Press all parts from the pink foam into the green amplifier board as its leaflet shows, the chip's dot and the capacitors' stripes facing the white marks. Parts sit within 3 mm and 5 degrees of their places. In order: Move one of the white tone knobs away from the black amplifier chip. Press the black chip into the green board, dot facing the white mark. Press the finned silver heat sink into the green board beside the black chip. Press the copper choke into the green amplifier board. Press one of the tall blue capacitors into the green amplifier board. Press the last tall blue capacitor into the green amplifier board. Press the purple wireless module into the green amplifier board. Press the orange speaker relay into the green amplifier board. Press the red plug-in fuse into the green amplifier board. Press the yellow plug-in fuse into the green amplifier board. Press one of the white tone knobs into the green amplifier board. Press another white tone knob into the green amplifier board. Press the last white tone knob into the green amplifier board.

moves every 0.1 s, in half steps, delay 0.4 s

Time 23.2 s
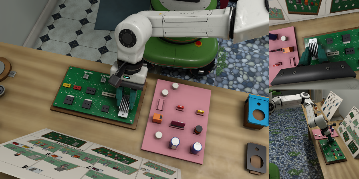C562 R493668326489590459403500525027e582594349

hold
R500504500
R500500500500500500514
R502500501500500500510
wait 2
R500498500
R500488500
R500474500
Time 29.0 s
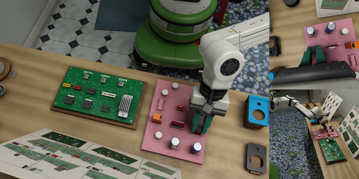C562 R546671307489589456403500524019e625605377

R409450522e448478447
R398460526e436484442
R394472528
R393486526
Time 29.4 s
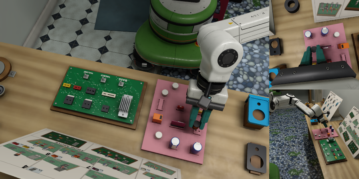C562 R539661309489589455403500524019e621599372

R393498526
R394506528
R394514528
R394520528e402516466
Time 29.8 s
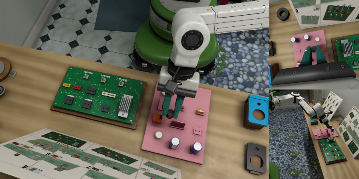C562 R518654314489589455403500524019e605597360

R397522528e400512472
R411524524
R429526518
R453524512
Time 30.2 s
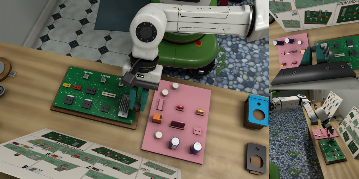C562 R496656320489589456403500524019e585601351

R475520508
R492516503
R499512502
R500506500
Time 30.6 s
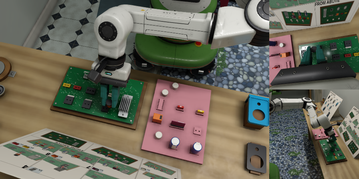C562 R479662324489589456403500524019e569604348

hold
hold
hold
hold
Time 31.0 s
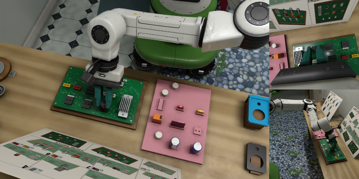C562 R477665325489589456403500524019e568606348

hold
R502504501
R502508501502502501500
R502510501
R500508500
R500510500
R500510500
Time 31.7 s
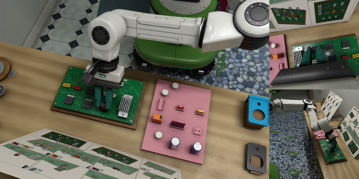C562 R477666325489589456403500525019e569607349

R500508500
R499508502
R500510500
R500510500
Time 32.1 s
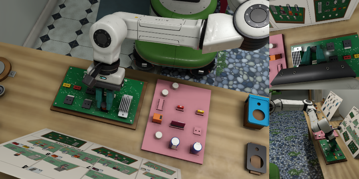C562 R477668325488589456403500525019e569608349

R500508500
hold
hold
R500504500
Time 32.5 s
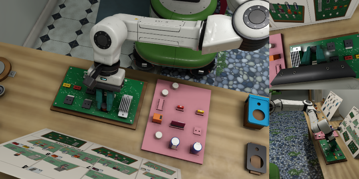C562 R477669325488589456403500525019e569609349

R500500500500500500515
R500500500500500500509
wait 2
R500496500
R500484500
R502470501
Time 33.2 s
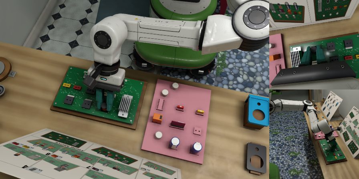C562 R477669325488589456403500525028e569609349

R503450500500504497500
R505438497501510493511
R516444490502526486500
R529460485503544479500
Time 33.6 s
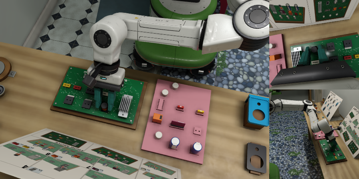C562 R477666325488589456403500525028e569607349

R540478479502560470500
R545490475503572466500
R549498474504580464500
R550500472505584467500
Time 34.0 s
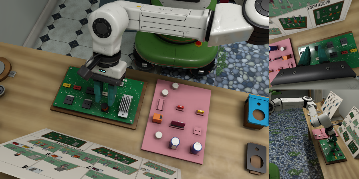C562 R480656323489590459410508542030e572597347

R550500472506584468500
R550500472505584470500
R549500474506586471500
R550500472505586473500
